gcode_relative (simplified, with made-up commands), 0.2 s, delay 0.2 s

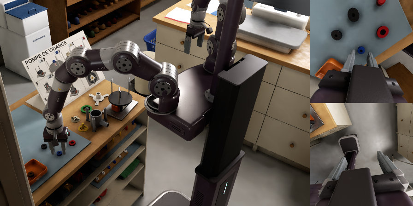R 278 -306 310, 0 0 -100, 0 -100 0, 94. L 390 457 40, 0 0 -100, -71 -70 1, 38. Base. Camera -577 998 1159, 50 -60 -62, -74 -67 6

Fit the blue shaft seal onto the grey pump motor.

T2 G91 G1 X-0.1 Y0.3 Z-2.4
